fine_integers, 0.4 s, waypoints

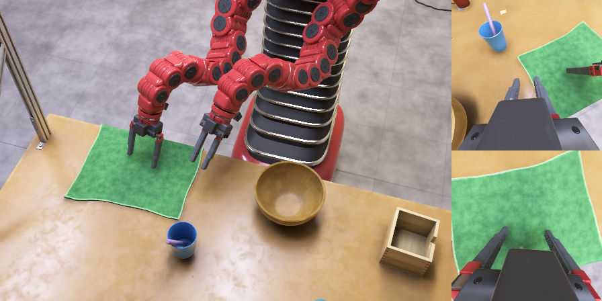R 673 -357 28, 40 -11 -91, -27 -96 0, 80. L 690 -165 108, 62 -25 -74, -37 -93 0, 30. Camera 1541 177 1409, -56 -17 -81, -29 96 0
67311,-35730,2797,29882,-4164,6487,8000,69008,-16474,10792,27588,-5359,10659,3027

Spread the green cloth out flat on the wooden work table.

72305,-35752,1653,29187,-4162,8187,8000,68985,-16451,10819,27557,-5381,10682,3027
